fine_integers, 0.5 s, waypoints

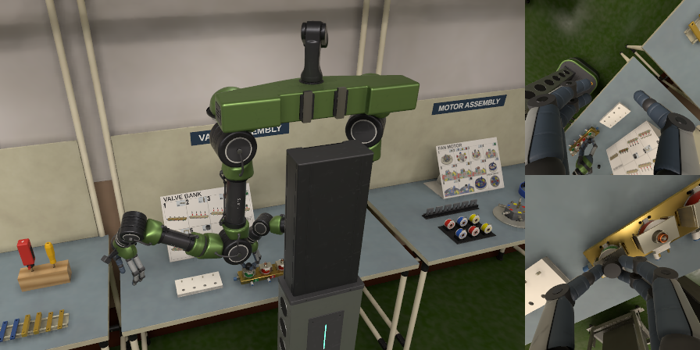R 323 121 894, 2 -3 -100, -44 -90 2, 17, tips 0 -20 145, 12 17 146, -12 13 146. L 122 582 1137, 0 0 -100, 82 57 0, 60, tips 0 39 145, 12 -38 146, -12 -38 147. Base. Camera -1059 483 2111, 84 -26 -48, -30 -95 0
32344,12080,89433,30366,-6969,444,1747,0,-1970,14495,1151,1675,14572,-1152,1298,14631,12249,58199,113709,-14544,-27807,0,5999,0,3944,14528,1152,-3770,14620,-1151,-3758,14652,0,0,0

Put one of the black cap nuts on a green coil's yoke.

32465,11959,89827,29867,7242,474,3031,0,-2686,14550,1151,2413,14596,-1152,2158,14651,12261,58191,113715,-14543,-27806,-4,6026,0,3949,14523,1151,-3712,14624,-1151,-3790,14656,-9,8,4
